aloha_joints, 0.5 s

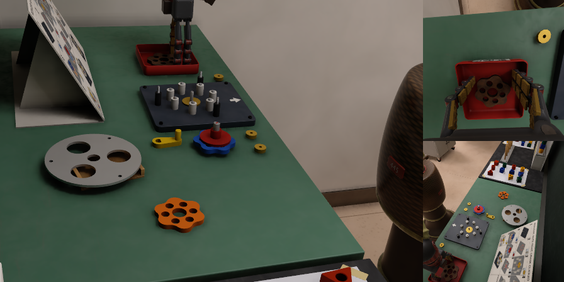R joints 46 52 21 53 0 55 -43, 567 -551 23, 0 0 -100, 6 100 0, 90. Torso joints 255. Camera 1029 952 693, -31 -80 -51, -95 31 9
[0.799, 0.907, 0.363, 0.917, -0.002, 0.951, -0.742, 0.68, 0.255]

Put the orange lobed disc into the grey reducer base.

[0.793, 0.809, 0.336, 0.954, -0.002, 1.037, -0.736, 0.68, 0.255]
